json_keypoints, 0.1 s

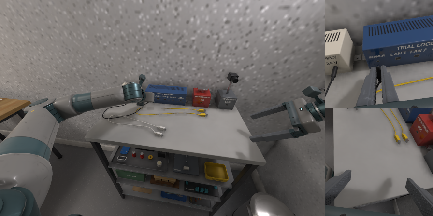R 611 -216 83, 18 63 -76, 98 -17 9, 128. L 700 323 48, 77 14 -62, 18 -98 0, 11. Base. Head 20 36. Camera 137 29 452, 76 27 -60, 33 -94 0
{"right": {"points": [589.5, -291.5, 173.9, 538.1, -204.0, 76.1, 683.4, -228.9, 89.3]}, "left": {"points": [608.4, 305.6, 123.2, 703.3, 307.9, 48.2, 697.7, 338.0, 48.3]}, "base": [0.0, 0.0, 0.000], "head": [0.341, 0.635]}

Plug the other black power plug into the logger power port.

{"right": {"points": [589.5, -291.4, 173.9, 538.1, -203.9, 76.1, 683.4, -228.8, 89.4]}, "left": {"points": [614.4, 306.4, 123.2, 708.3, 313.8, 48.2, 704.6, 333.5, 48.2]}}
